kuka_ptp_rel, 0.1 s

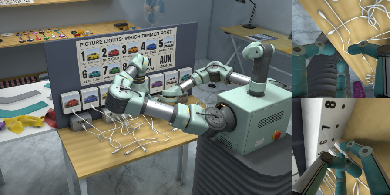R joints 93 -7 -114 78 -152 73 96, 628 142 40, 70 13 -70, -71 23 -66, 19, tips 0 28 101, 7 1 146, -16 8 151. L joints 124 60 -107 112 -110 117 7, 420 325 208, 0 1 -100, 100 -9 0, 28, tips 0 22 133, 19 -11 132, -19 -11 132. Torso joints 281. Base. Camera -650 927 924, 76 -46 -47, -51 -86 0

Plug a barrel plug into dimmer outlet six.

R: PTP_REL {A1 -0.10, A2 0.34, A3 0.21, A4 -0.02, A5 0.36, A6 -0.63, A7 -0.55}
R: GRIP(4.0)
L: GRIP(28.4)
